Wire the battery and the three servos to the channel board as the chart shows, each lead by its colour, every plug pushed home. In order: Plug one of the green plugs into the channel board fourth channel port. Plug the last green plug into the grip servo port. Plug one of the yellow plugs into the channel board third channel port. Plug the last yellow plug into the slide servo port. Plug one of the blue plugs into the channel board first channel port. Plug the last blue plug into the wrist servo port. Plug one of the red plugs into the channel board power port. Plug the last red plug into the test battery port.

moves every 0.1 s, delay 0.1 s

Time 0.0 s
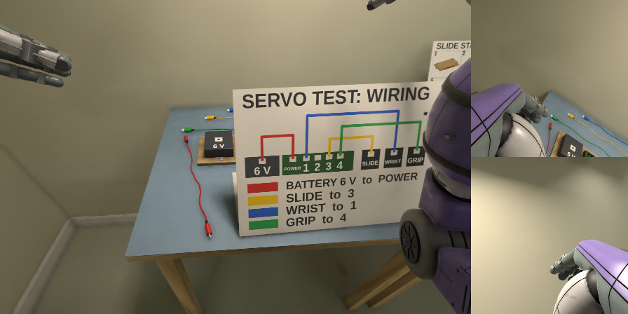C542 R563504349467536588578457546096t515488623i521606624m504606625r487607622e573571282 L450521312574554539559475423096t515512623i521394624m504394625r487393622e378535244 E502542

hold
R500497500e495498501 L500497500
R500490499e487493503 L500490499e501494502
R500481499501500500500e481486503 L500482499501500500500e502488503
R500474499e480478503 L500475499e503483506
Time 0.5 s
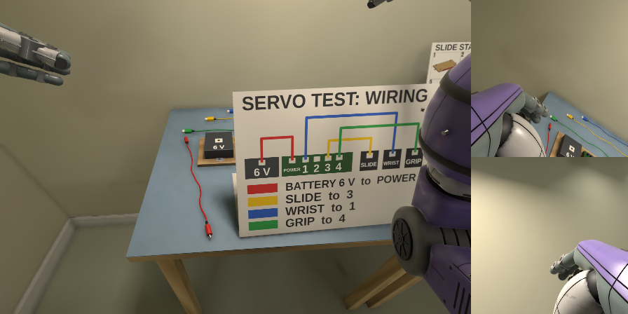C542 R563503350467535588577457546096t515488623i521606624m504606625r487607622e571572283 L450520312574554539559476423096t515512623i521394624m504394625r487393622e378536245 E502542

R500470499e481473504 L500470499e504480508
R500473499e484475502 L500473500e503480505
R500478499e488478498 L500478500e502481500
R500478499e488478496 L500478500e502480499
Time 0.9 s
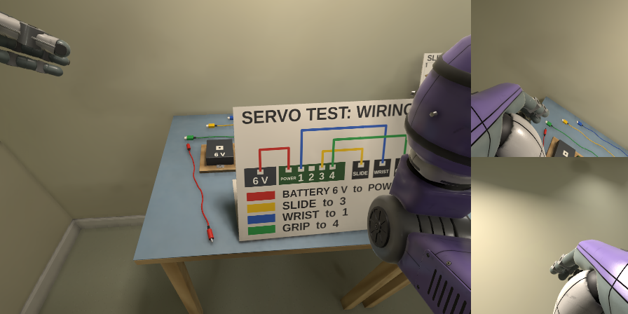C542 R563500352467535588577457546096t515488623i521606624m504606625r487607622e564571287 L450518315574554540559476423096t515512623i521394624m504394625r487393622e379538250 E502542

R500477500e487477495 L500478499e502479498
R500479501e485477494 L500479500e502478497
R500484501e485481491 L500483501e501479494
R500494502499500500500e485489489 L500492502499500500500e500485492
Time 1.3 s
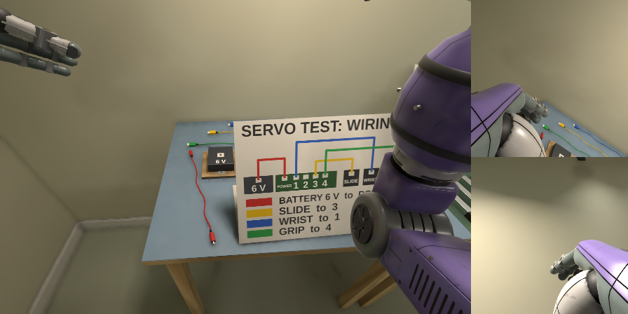C542 R563502355467535588577457546096t515488623i521606624m504606625r487607622e558572289 L450519318574554539558476422096t515512623i521394624m504394625r487393622e380540253 E502542

R500501503e488497493 L500500502
R500503502
hold
hold
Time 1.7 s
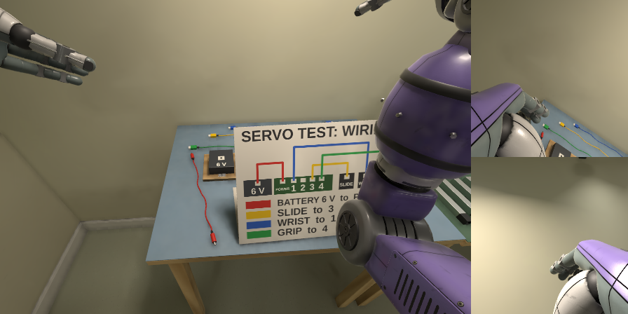C542 R563507358467536587577457547096t515488623i521606624m504606625r487607622e554574288 L450523321574554539558475423096t515512623i521394624m504394625r487393622e380541253 E502542

hold
L500499500 E499505
E498524
E495550
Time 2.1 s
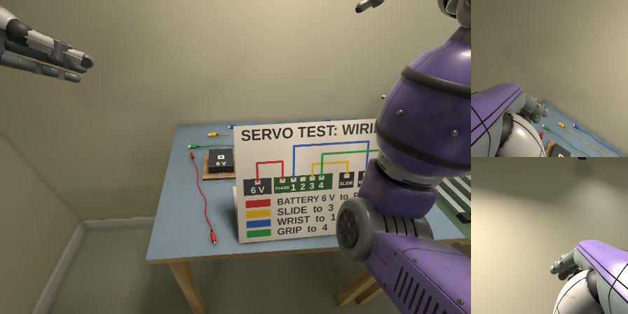C543 R563506358467535588577457547096t515488623i521606624m504606625r487607622e554573288 L450523321574554539559475423096t515512623i521394624m504394625r487393622e380540253 E502542

E494567
E494563
hold
hold
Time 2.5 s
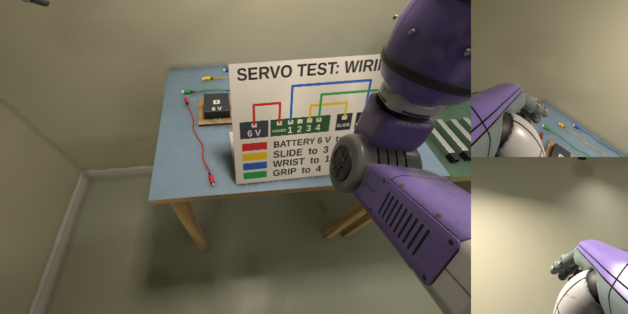C557 R560501363465535587576457548096t515488623i521606624m504606625r487607622e552568293 L448518323573554541560476424096t515512623i521394624m504394625r487393622e380535254 E500557

hold
hold
hold
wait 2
R512495494501496496500e526498499
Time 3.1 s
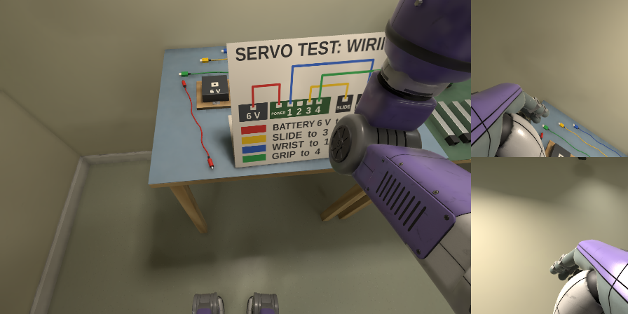C559 R560500364465535587576457549096t515488623i521606624m504606625r487607622e552567294 L448517323573554541561476424096t515512623i521394624m504394625r487393622e380534254 E500559

R525490488502493492500e555496494
R537486482503490489500e566493490
R541485480503488488500e557491488
R541485479503487487500
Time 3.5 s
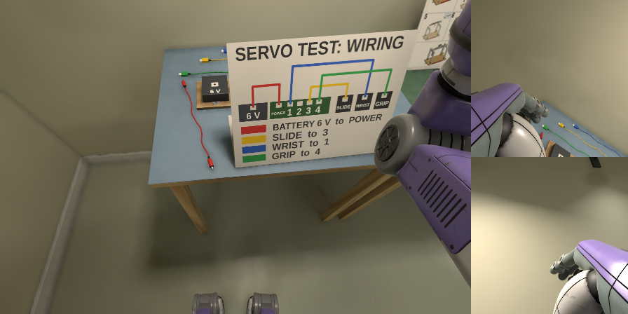C559 R570496358460538584565447555096t515488623i521606624m504606625r487607622e569566291 L448517323573554541561476424096t515512623i521394624m504394625r487393622e379534254 E500559

R542483479504487486500
R544483478504487485500
R543483478504487486500
R541483479504487487500
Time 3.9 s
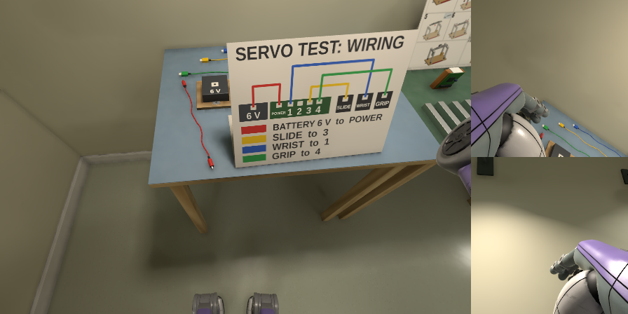C559 R585490351454542578544434561096t515488623i521606624m504606625r487607622e588560286 L448517323573554541561476424096t515512623i521394624m504394625r487393622e380534254 E500559

R538484480504488488500
R532488483503490490500e520478492
R526490487502492492500
R515493492501496495500
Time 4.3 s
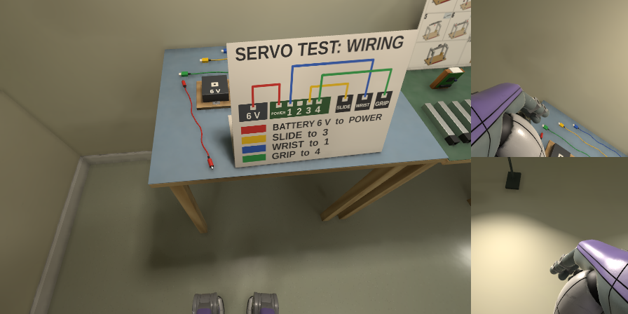C559 R602483341448547571519425563096t515488623i521606624m504606625r487607622e600550281 L448517323573554541561476424096t515512623i521394624m504394625r487393622e380535254 E500559

R505498497
R500500500500500500500
hold
hold
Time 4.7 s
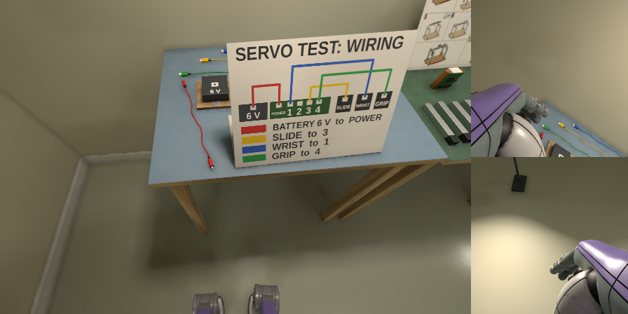C559 R605482340448548570515424563096t515488623i521606624m504606625r487607622e603547280 L448517323573554541561476424096t515512623i521394624m504394625r487393622e380534254 E500559

hold
B504498501
B511494502
B520490503
B528486504
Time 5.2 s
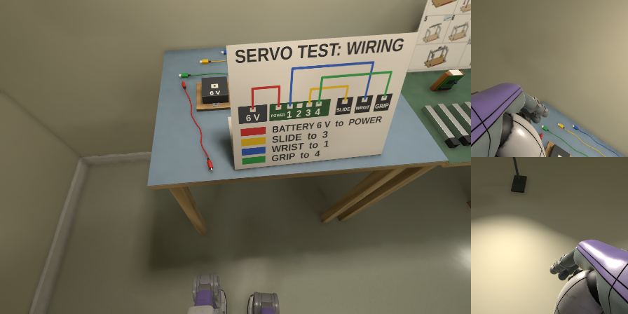C559 R605482340448548571515424563096t515488623i521606624m504606625r487607622e603547280 L448517323573554541561476424096t515512623i521394624m504394625r487393622e380535254 E500559

B536483505
B543479507
B548477508
B553474508
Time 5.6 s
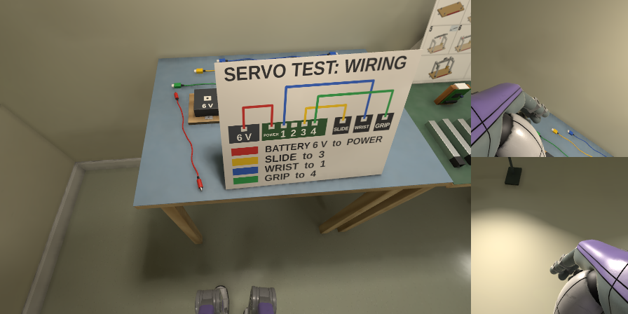C559 R605482340448548571515424563096t515488623i521606624m504606625r487607622e602547278 L448517323573554541561476424096t515512623i521394624m504394625r487393622e379534252 E500559

B559472509
B563470509
B565469510
B563469510
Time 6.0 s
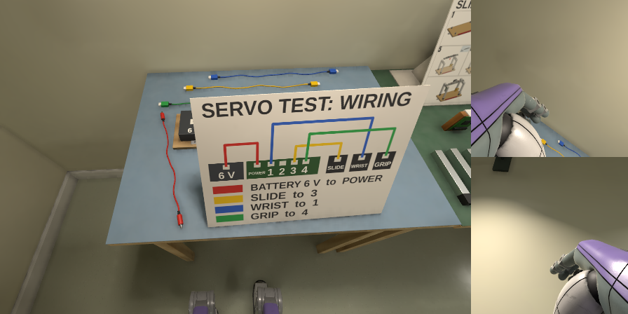C559 R605482340448548571515424563096t515488623i521606624m504606625r487607622e603547281 L448517323573554541561476424096t515512623i521394624m504394625r487393622e380534254 E500559

B564469510
B563470510
B562470510
B559472509
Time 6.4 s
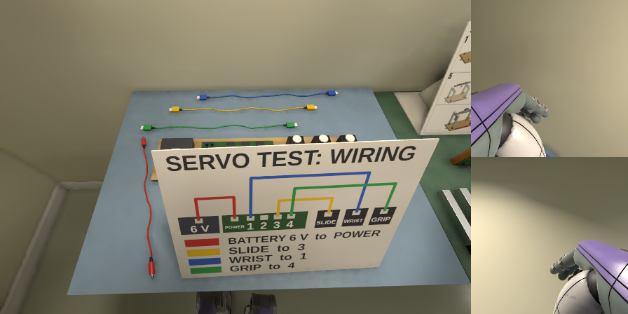C559 R605482340448548571515424563096t515488623i521606624m504606625r487607622e601547277 L448517323573554541561476424096t515512623i521394624m504394625r487393622e378534251 E500559

B554474508
B548476507
B542479507
B536483506
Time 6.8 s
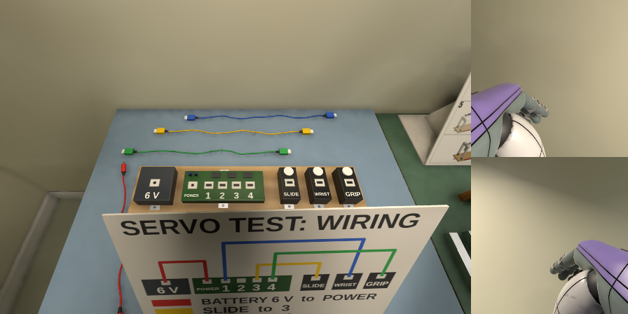C559 R605483340448548570515424563096t515488623i521606624m504606625r487607622e602547277 L448517323573554541561475424096t515512623i521394624m504394625r487393622e378534251 E500559

B529486505
B520490503
B512494501
hold
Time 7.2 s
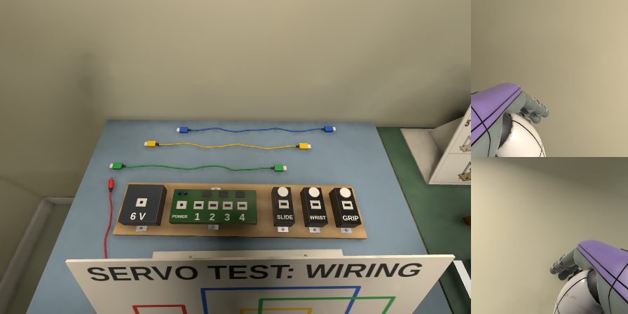C559 R605483340448548570515424563096t515488623i521606624m504606625r487607622e602547279 L448517323573554541561475424096t515512623i521394624m504394625r487393622e379534252 E500559

hold
hold
hold
hold
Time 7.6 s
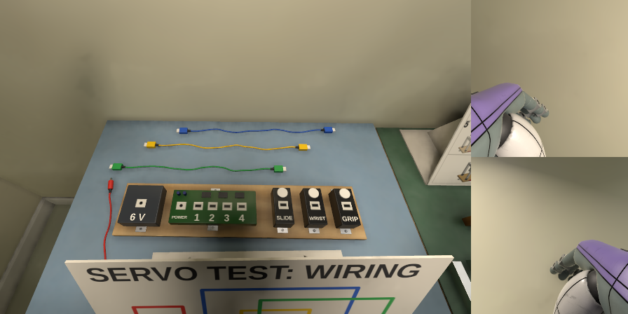C559 R605482340448548571515424563096t515488623i521606624m504606625r487607622e603547280 L448517323573554541561476424096t515512623i521394624m504394625r487393622e380534254 E500559

hold
hold
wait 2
Li499500500m500510500r500504501
Li497500500m500534493r500524499
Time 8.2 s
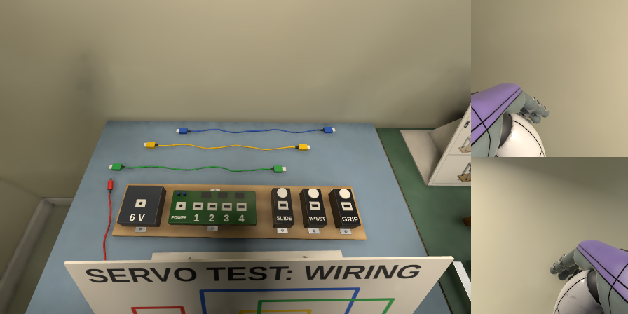C559 R605482340448548571515424563096t515488623i521606624m504606625r487607622e603547280 L448517323573554541561476424096t515512623i521394624m504394625r487393622e380534254 E500559

Li495500500m501555471r501557481
Li495500500m502548457r502559455
Lm502525462r503537450
Lm501507481
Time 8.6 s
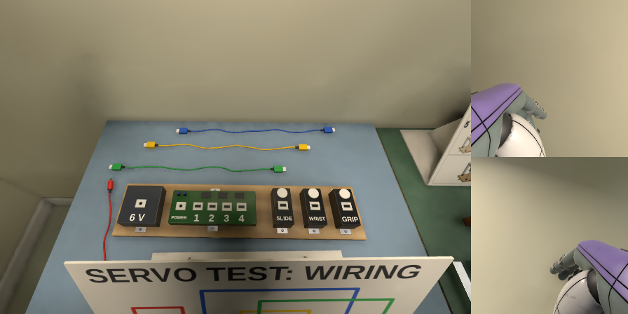C559 R605482340448548571515424563096t515488623i521606624m504606625r487607622e603547280 L448517323573554541561476424075t515512623i516395624m505449598r488450601e380534254 E500559

Lm500502493r501501489
Lm500500495r500499495
Lm500500496
L499501500t500497501i500508502r500499497
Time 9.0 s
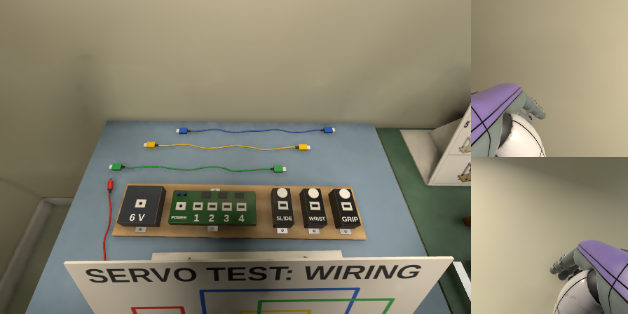C559 R605482340448548571515424563096t515488623i521606624m504606625r487607622e603547280 L448517323573554541561476424072t515512623i515395624m506456576r490460568e380534254 E500559

L497505497496503503500t500492502i500514502r500500499
L493512494493505505500t500489501i500516501
L486523489490507507500t500488501i500512500
L481532484488508508500t500490500i500510500
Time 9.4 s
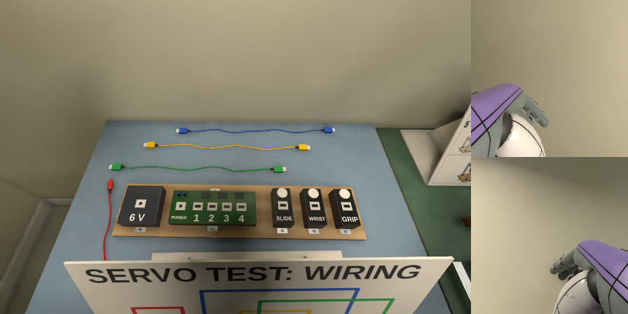C559 R605482340448548571515424563096t515488623i521606624m504606625r487607622e603547280 L446519322572559536559474423057t515505625i515409626m506456575r490460566e379534252 E500559

L480532483490507508500t500490500i500512500e488460443
L482529484492506506500t500490500i500511500e495438436
L483529484492505506500t500491500i500512500e503441447
L479534483492505506500t500491500i500505500e507458458
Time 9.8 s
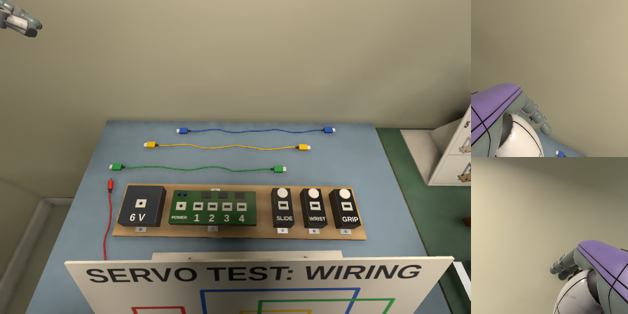C559 R605482340448548571515424563096t515488623i521606624m504606625r487607622e603547280 L437534314568571517554468422035t515490625i515424626m506456574r490460566e375519231 E500559

L475540480491506506500t500491500i500505500e508473467
L473542478491506506500t500491500
L475543478490507507500t500498499i500507499
L475543478489507508500t501487497i502516496m500500497r500500498
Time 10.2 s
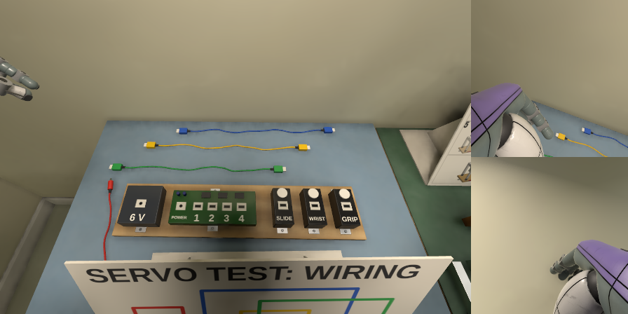C559 R605483340448548571515424563096t515488623i521606624m504606625r487607622e603547280 L427551305562578502550463422021t515479625i515430626m506457574r490460566e378506216 E500559

L476542479489507508500t500499500i500501500m501500500r500500499
L478538482489508509500t500491499i500504499m500500499r500500499
L481532484489508509500t499502501i498491502m500500502r500500501
L487523489491506507500i499494501
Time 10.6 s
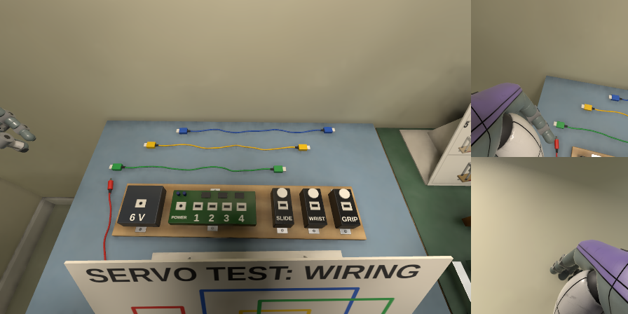C559 R605483340448548571515424563096t515488623i521606624m504606625r487607622e603547280 L417568296552584483546456423011t516473624i516438624m506457573r490460565e379503214 E500559

L492514493494504505500m500500501
L497507497496503503500
L499503499
hold
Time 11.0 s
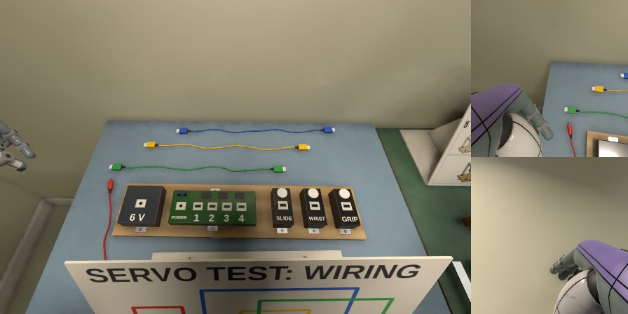C559 R605483340448548571515424563096t515488623i521606624m504606625r487607622e603547280 L414574293546585473544452424016t515475624i515431625m506457575r490460566e378504217 E500559

hold
hold
L500502500500500501500
L499509499499501502500e498507503
L497519498498504504500e495517506
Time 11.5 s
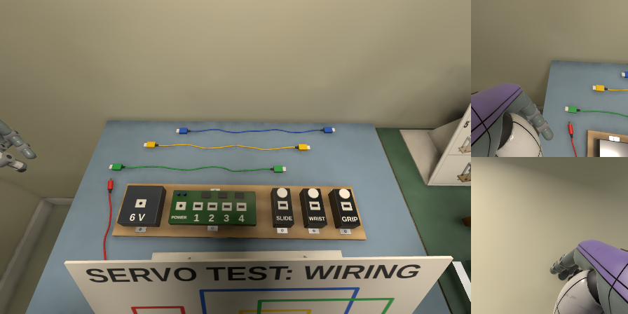C559 R605483340448548571515424563096t515488623i521606624m504606625r487607622e603547280 L414575293545585473544452424017t515475624i515431626m506457575r490460566e378504217 E500559

L496528498497506506500e493526509
L497536499496509509500e493530516
L499543501496511512500e494534523
L502545504497514515500e495536528
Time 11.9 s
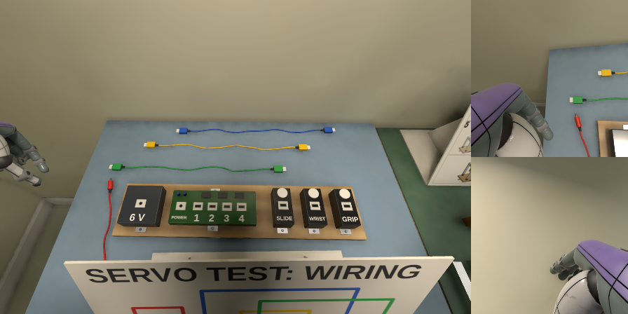C559 R605482340448548571515424563096t515488623i521606624m504606625r487607622e603547280 L412587292533588464541453422017t515475624i515431626m506457575r490460566e376513221 E500559

L505544508498516517500e499537534
L508542513499519520500e501537541
L511537519502521522500e507535544
L514527526506523524500e511529547
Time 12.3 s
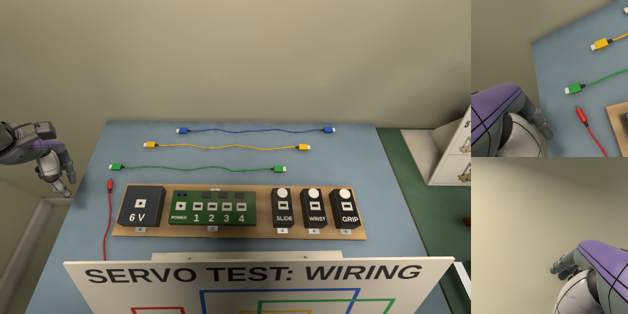C559 R605482340448548571515424563096t515488623i521606624m504606625r487607622e603547280 L413606296500591458532460414017t515475624i515431626m506457575r490460566e375529235 E500559

L517520528508522524500e515524547
L519510532511522524500e518518547
L520502532513521522500e519511543
L520497529513518519500e518507537
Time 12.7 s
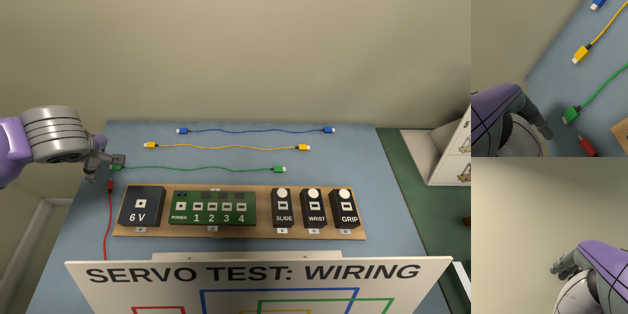C559 R605482340448548571515424563096t515488623i521606624m504606625r487607622e603547280 L418613309458588476513479403017t515475624i515431626m506457575r490460566e381539255 E500559

L519493526513515516500e517503532
L515492520510512512500e514501523
L511493514508509508500e510500516
L506496507504505504500
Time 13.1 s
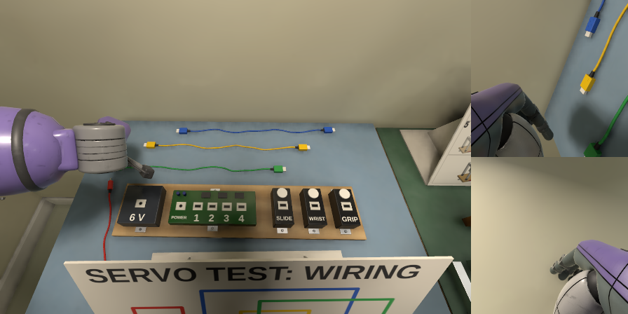C559 R605483340448548571515424563096t515488623i521606624m504606625r487607622e603547280 L424609320438579500495497400017t515475624i515431626m506457575r490460566e388541268 E500559

hold
hold
L500501500500500500500
hold
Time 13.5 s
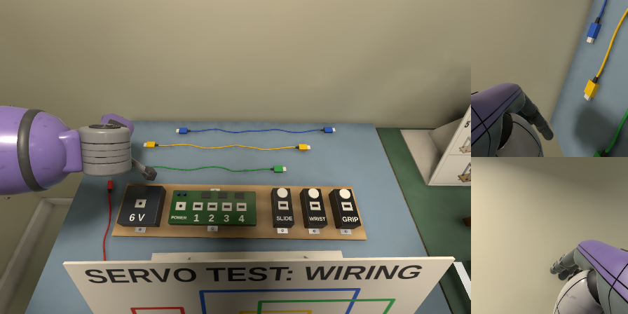C559 R605482340448548571515424563096t515488623i521606624m504606625r487607622e603547280 L425608321436577504493499400017t515475624i515431626m506457575r490460566e389541270 E500559

L499503500500499501500t500502500i500498500
L495511498500498502500
L492518497501497504500t500502500i500498500
L491520497501496504500
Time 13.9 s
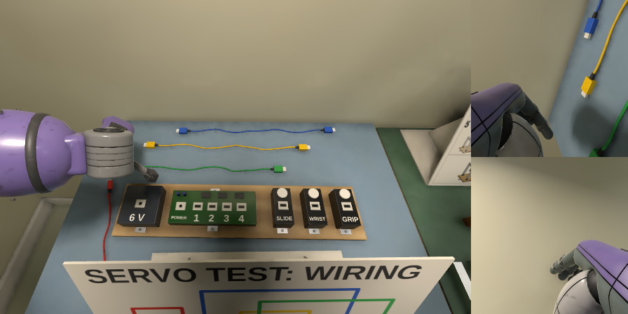C559 R605482340448548571515424563096t515488623i521606624m504606625r487607622e603547280 L424611320435576503495499400019t515477624i515429626m506457575r490460566e389542270 E500559

L493516498501497504500
L496508499500498502500
L499502500
hold
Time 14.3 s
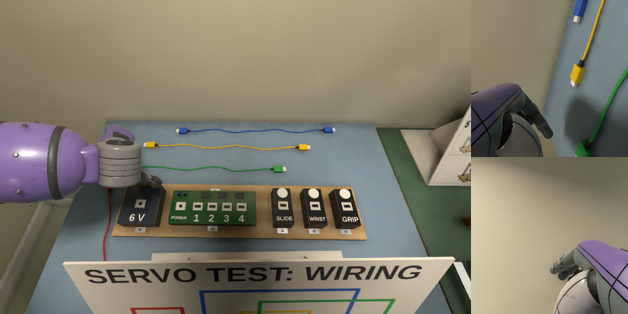C559 R605482340448548571515424563096t515488623i521606624m504606625r487607622e603547280 L422616320431573501499500400020t515477624i515429626m506457575r490460566e391545271 E500559

hold
L504508498500500501500t500502500i500498500
L507515497500500502500
L506517498i500499500
L502515499e507506505
